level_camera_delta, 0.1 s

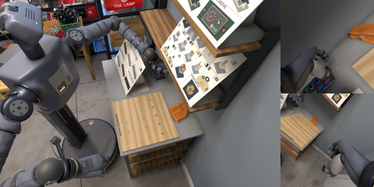R -177 730 164, 0 100 1, 93 0 38, 11, tips 17 28 107, 17 66 108, 6 43 74, -10 40 66, -21 39 60. L 160 948 856, 0 100 0, -100 0 -9, 30, tips 15 -24 124, 24 -69 126, 6 -69 125, -10 -40 66, -21 -39 59. Base. Camera 1082, -1 81 58, 100 1 0

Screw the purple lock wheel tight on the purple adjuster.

R500500500500500500501t500500500i500500500m500500499r500500500l500500499 L498493489500500498500t500500500i500499500m500500500r500500500l500500500 B500500500
